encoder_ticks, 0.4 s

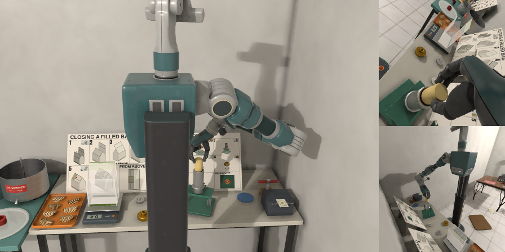R joints 18 56 -36 116 83 -69 -54, 373 -143 1016, 0 -1 -100, -1 100 -1, 30, tips 15 23 124, 24 67 126, 6 68 125, -10 43 56, -22 42 51. Torso joints 897. Base. Camera -869 -4 1688, 92 -7 -38, -7 -100 2
2250,2686,1639,3372,2996,1258,1434,30,15,23,124,24,67,126,6,68,125,-10,43,56,-22,42,51,897,0,0,2048

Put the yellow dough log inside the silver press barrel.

2232,2672,1626,3345,2978,1280,1407,15,17,35,121,23,60,124,6,64,124,-10,44,56,-21,42,51,897,0,0,2048
